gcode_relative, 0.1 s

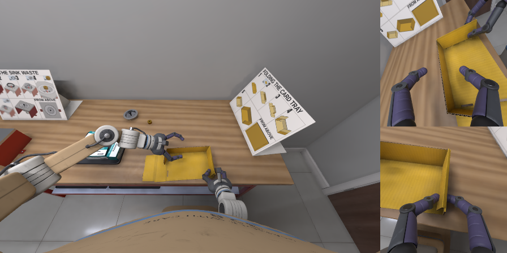R 311 -106 27, 76 9 -64, 14 -99 3, 8, tips 0 -15 143, 0 10 142. L 397 46 94, 18 -78 -60, -92 8 -38, 66, tips 0 41 146, 0 -42 147. Base. Head 0 52. Camera 87 2 649, 62 0 -78, 0 -100 0

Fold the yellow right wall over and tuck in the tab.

T1 G91 G1 X0.0 Y0.0 Z0.0 A0.0 B0.0 C0.0 S0.0
T2 G91 G1 X-1.9 Y-14.4 Z1.6 A1.0 B-5.1 C-3.7 S53.3
T2 M100 (thumb) 0.0 -1.1 0.1
T2 M100 (index) 0.0 4.3 0.0
